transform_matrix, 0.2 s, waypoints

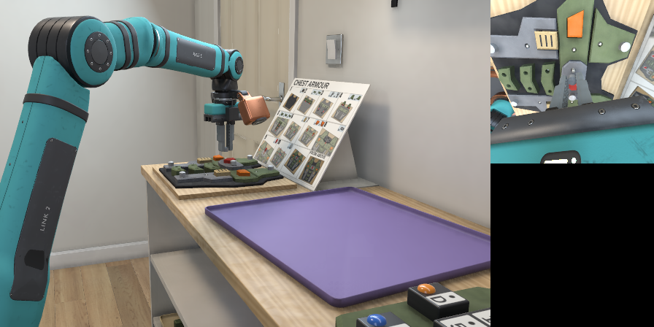R 514 655 87, 0 0 -100, 89 46 0, 15. Base. Camera 372 -739 333, 14 97 -21, 99 -14 0
matrix: -0.460 0.888 -0.001 0.514 0.888 0.460 -0.002 0.655 -0.002 -0.002 -1.000 0.087; gripper: 0.015
base: 0.000 0.000 0.000

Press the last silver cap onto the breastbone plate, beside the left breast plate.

matrix: -0.460 0.888 -0.003 0.513 0.888 0.460 0.002 0.658 0.003 -0.002 -1.000 0.076; gripper: 0.007
